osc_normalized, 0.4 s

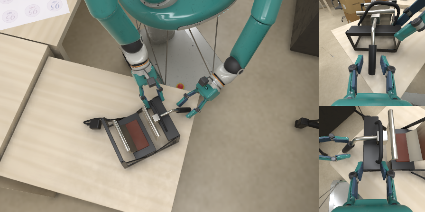R 407 -358 82, 62 -2 -78, -3 -100 0, 45. L 482 -269 47, 12 -90 -42, -99 -7 -12, 46. Camera 759 -539 1079, -30 18 -94, 50 87 0

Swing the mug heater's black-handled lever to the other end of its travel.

[0.000, 0.000, 0.000, 0.000, 0.000, 0.000, 0.27, 0.000, 0.000, 0.000, 0.000, 0.000, 0.000, 0.67]
